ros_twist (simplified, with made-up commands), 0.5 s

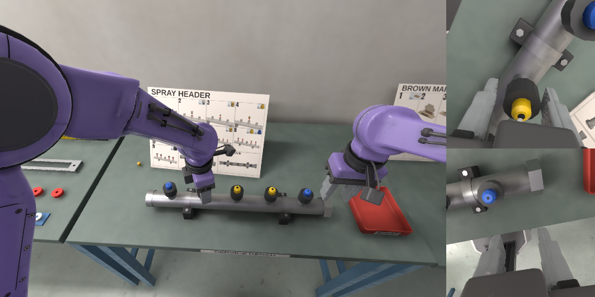R 416 -246 193, 0 0 -100, 0 -100 0, 40. L 452 91 104, 0 0 -100, 91 40 0, 52. Base. Head 5 46. Camera 130 6 627, 69 6 -72, 8 -100 0

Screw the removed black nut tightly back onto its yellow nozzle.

right_twist: {linear: {x: 0.000, y: 0.000, z: 0.000}, angular: {x: 0.00, y: 0.00, z: 0.00}}
right_gripper: {position: 0.040}
left_twist: {linear: {x: 0.000, y: 0.000, z: 0.001}, angular: {x: 0.00, y: 0.00, z: 0.01}}
left_gripper: {position: 0.012}
cmd_vel: {linear: {x: 0.000, y: 0.000}, angular: {z: 0.000}}
head: {pan: 0.00, tilt: 0.00}
